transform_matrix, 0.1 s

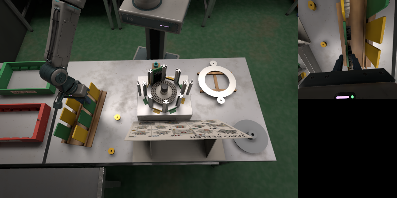R 682 -107 113, -2 15 -99, 16 -98 -15, 26. Base. Camera 917 293 848, -40 -15 -90, -30 95 -3
matrix: 0.987 0.156 -0.024 0.682 0.158 -0.976 0.152 -0.107 0.000 -0.153 -0.988 0.113; gripper: 0.026
base: 0.000 0.000 0.000

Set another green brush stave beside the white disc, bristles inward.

matrix: 0.987 0.156 -0.024 0.683 0.158 -0.974 0.160 -0.107 0.001 -0.162 -0.987 0.110; gripper: 0.000
